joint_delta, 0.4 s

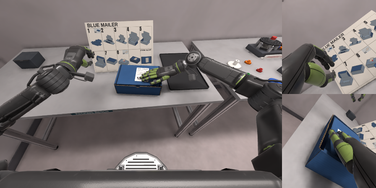R joints 74 42 -80 82 122 -57 -61, 510 -101 861, 0 23 -97, 6 97 23, 32, tips 56 104 74, 27 144 96, 5 156 98, -17 147 95, -40 122 85. L joints 39 62 -37 130 8 -57 64, 538 247 1018, 72 -4 -70, -69 4 -72, 12, tips 15 -33 124, 24 -60 125, 6 -60 125, -10 -40 66, -21 -39 59. Torso joints 348. Base. Head 0 52. Camera 96 0 1310, 62 0 -79, 0 -100 0

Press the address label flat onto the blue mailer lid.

R508491486495484493515484t500500500i500497503m498490511r500495506l500500499 L501497499498499499499500t501499500i499500500m500500500r500500500l500499500 B500500500
